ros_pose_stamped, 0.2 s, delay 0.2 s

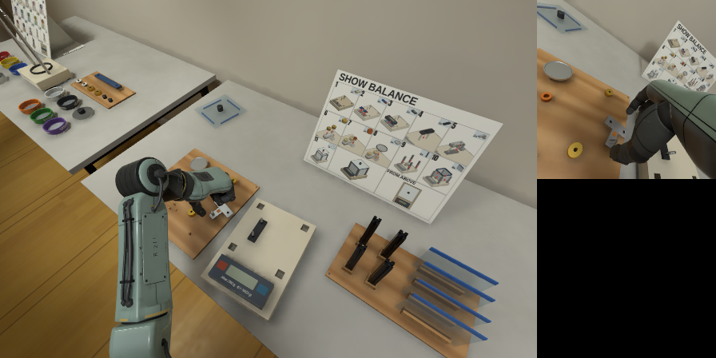R 445 471 65, 0 0 -100, 100 9 0, 48, tips 20 10 149, 20 102 150, 8 53 90, -13 48 79. Base. Camera 347 68 661, 34 50 -79, 80 -60 -3
pose: {position: {x: 0.4450, y: 0.4706, z: 0.0648}, orientation: {x: -0.674, y: -0.739, z: 0.001, w: 0.001}}
gripper: {position: 0.0476}
thumb: {thumb_x: 0.0196, thumb_y: 0.0104, thumb_z: 0.1488}
index: {index_x: 0.0197, index_y: 0.1016, index_z: 0.1499}
middle: {middle_x: 0.0080, middle_y: 0.0527, middle_z: 0.0898}
ring: {ring_x: -0.0134, ring_y: 0.0482, ring_z: 0.0794}
base: {forward: 0.0000, left: 0.0000, turn_left: 0.000}

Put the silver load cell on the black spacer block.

pose: {position: {x: 0.4451, y: 0.4707, z: 0.0625}, orientation: {x: -0.674, y: -0.739, z: 0.000, w: 0.001}}
gripper: {position: 0.0471}
thumb: {thumb_x: 0.0196, thumb_y: 0.0105, thumb_z: 0.1488}
index: {index_x: 0.0197, index_y: 0.1019, index_z: 0.1504}
middle: {middle_x: 0.0080, middle_y: 0.0520, middle_z: 0.0899}
ring: {ring_x: -0.0134, ring_y: 0.0482, ring_z: 0.0795}
